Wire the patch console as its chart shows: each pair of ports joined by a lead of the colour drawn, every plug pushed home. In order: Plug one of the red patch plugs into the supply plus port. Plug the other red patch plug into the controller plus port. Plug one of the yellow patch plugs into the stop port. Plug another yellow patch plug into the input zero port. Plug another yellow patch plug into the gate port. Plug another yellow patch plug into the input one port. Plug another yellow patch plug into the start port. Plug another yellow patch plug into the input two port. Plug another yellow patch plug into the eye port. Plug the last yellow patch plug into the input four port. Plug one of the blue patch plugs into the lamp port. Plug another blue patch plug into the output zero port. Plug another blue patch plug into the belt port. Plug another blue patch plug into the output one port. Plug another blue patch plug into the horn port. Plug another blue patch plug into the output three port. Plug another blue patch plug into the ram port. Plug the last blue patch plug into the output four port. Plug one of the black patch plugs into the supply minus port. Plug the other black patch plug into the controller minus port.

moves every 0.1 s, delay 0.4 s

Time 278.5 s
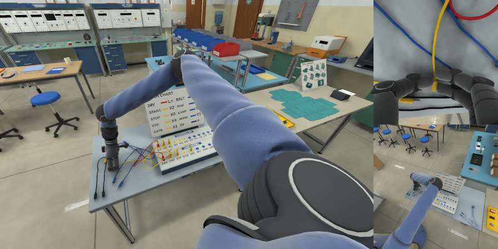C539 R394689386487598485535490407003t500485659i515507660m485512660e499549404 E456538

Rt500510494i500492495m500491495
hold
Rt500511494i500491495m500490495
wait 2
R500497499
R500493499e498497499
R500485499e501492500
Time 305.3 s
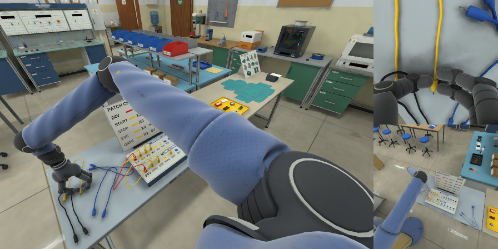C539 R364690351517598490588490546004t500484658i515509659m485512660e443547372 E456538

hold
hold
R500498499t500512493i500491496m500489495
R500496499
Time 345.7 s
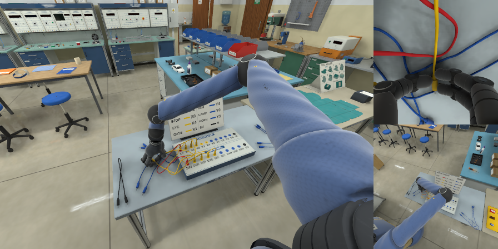C539 R450687393481598506427490433005t500482659i515507660m485513660e561551392 E477538

hold
Rm500497499
Rt500501499i500502500m500500499
Rt500498500i500507500m500504500
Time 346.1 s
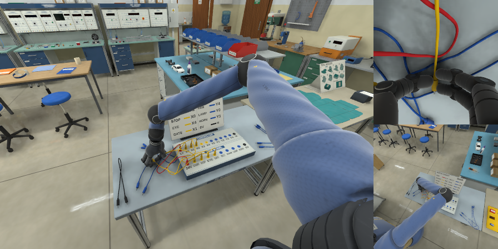C539 R450687393481598506427490433004t500484658i515509660m485512660e561551392 E477538

Rt500495501i500510501m500507500
Rt500495501i500510501m500507500
Ri500508501
Rt500497500m500502500
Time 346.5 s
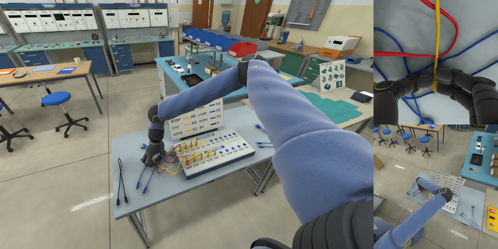C539 R450687393482598506427490433005t500484658i515510660m485513660e561551392 E477538

Ri500503500
Ri500502500
R500500499t500499501
hold
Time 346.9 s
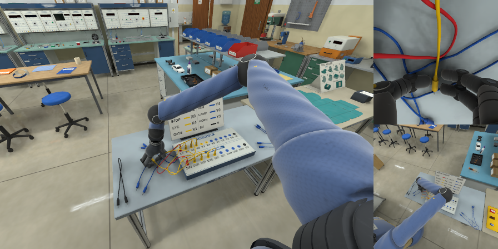C539 R450687393482598506427490433018t500480658i515520660m485520660e561551392 E477538

Ri500500501
Rt500501500i500499500m500499500
Rt500503499i500497499m500497499
hold
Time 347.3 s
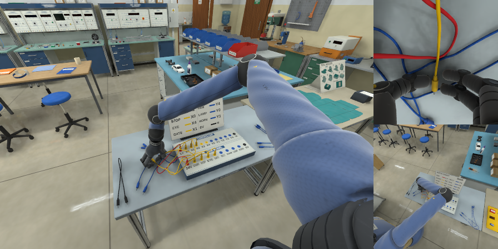C539 R450688393482598506427490433020t500479658i515522660m485520660e561551392 E477538

hold
hold
Rt500502500i500498500m500498500
Rt500506497i500495498m500495498
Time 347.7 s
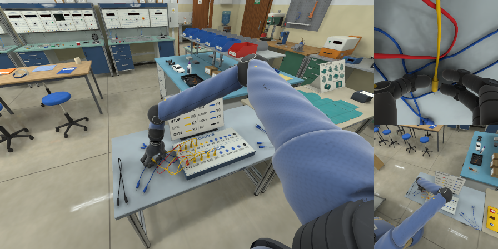C539 R450688393482598506427490433017t500480658i515520659m485518660e561551392 E477538

Rt500511494i500491496m500491495
Rt500512494i500490496m500490495
Rt500508497i500494498m500492497
Rt500505499i500498500m500494498
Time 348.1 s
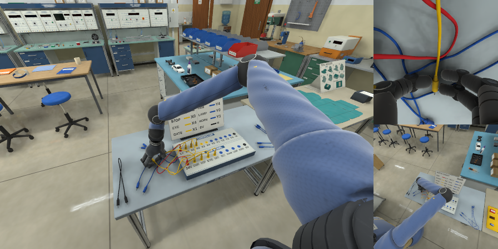C539 R450688393482598506427490433013t500482657i515518659m485516659e561551392 E477538

Rt500506498i500497500m500492498
Rt500507497i500496499m500491497
Rt500506498i500497499m500492497
Rt500507497i500496498m500491496
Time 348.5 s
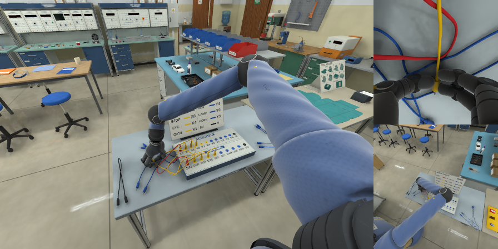C539 R450688393481598506427490433005t500487656i515512657m485515659e561551392 E477538

Rt500509496i500494498m500490496
Rt500510495i500493497m500488495
Rt500511494i500492496m500487494
Rt500513493i500491495m500486493
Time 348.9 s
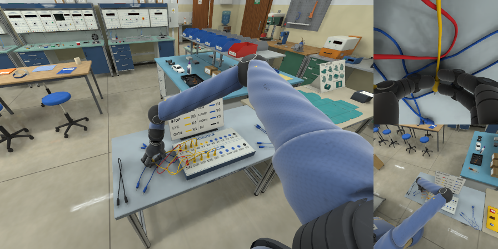C539 R450688393481598506427490433004t500487657i515512658m485515660e561551392 E477538

hold
hold
hold
hold
R499499499
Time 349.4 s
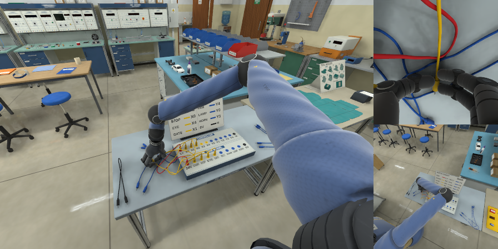C539 R450687393481598506427490433004t500487657i515512659m485515660e561551392 E477538

R499495499
R499486499
R499476500499501499500t500510494i500494497m500487494
R497463499497505497500t500509495m500488495e497480499
R496454499494509495500t500510494m500488494e489472498
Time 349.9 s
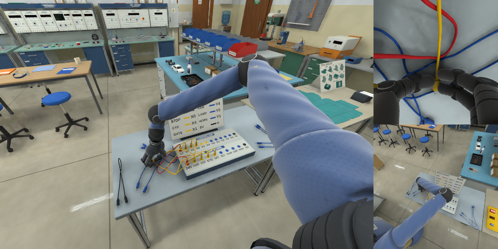C539 R450687393481598506427490433003t500487658i515511659m485515661e561551392 E477538

R493448500490513492500t500512493i500493496m500487493e482471498
R492445501486517490500t500513491i500491495m500485492e476473497
R495443503483521489500t500514491e479476497
R500446504482522490500e485480497
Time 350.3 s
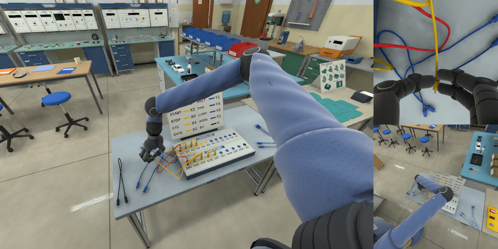C539 R449675393484599504423490437003t500487658i515511659m485514661e561545392 E477538

R511452507481522492500e495477496
R522462510480522494500e505474494
R535470513479523496500e522484495
R546476514479523497500e538503498
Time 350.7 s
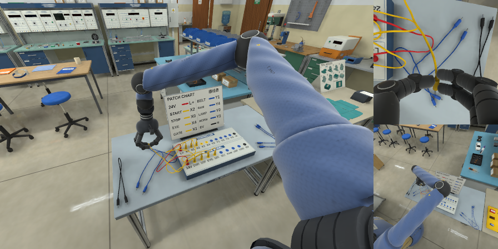C539 R448651394496599485408490463003t500487658i515510659m485514661e554532391 E477538

R553480516478523499500e547511498
R555485517478523502500e549510495
R554487517479523504500e556515492
R553489516480523505500e560531491
